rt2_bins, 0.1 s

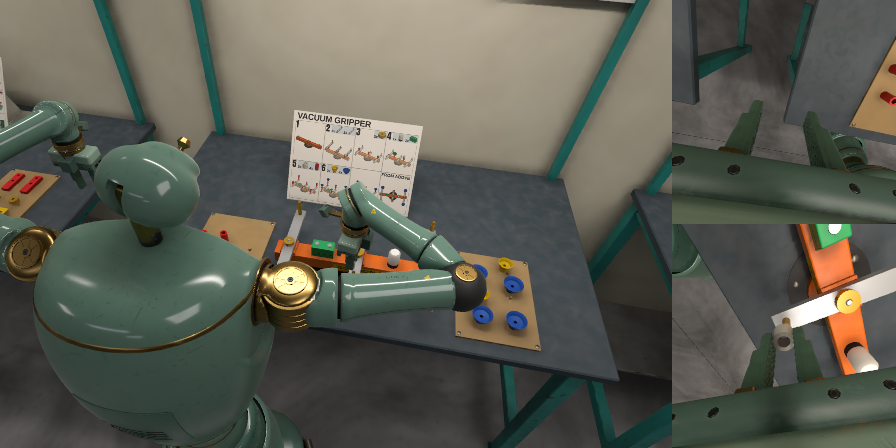R 329 -324 166, 0 0 -100, 98 -19 0, 20. L 390 402 243, 0 0 -100, -1 -100 0, 45. Base. Camera -360 -377 1019, 69 10 -72, 17 -99 3

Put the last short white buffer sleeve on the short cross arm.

0 128 128 128 128 128 128 230 128 128 128 128 128 128 151 128 128 128
